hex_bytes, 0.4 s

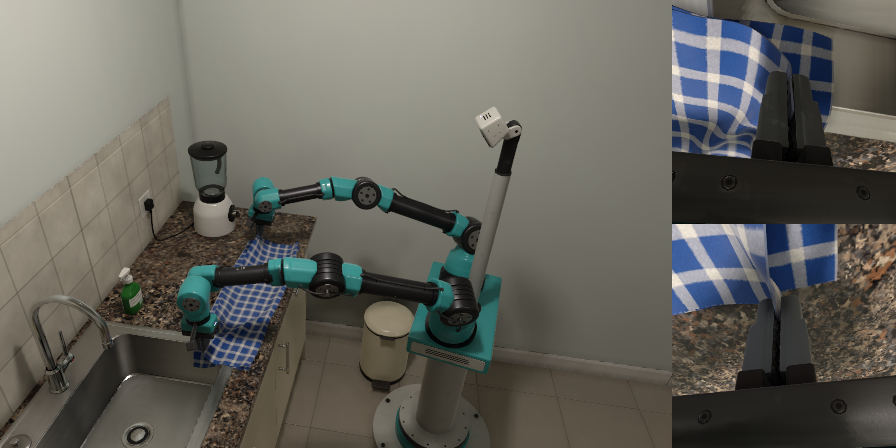R -250 1161 1698, -11 99 3, -98 -11 16, 2. L -345 1165 1093, 5 100 -1, -99 5 16, 2. Camera 2135, 3 55 84, 100 -5 0

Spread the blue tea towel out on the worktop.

8008599447E0812801FFF80489A94675B804800FFF
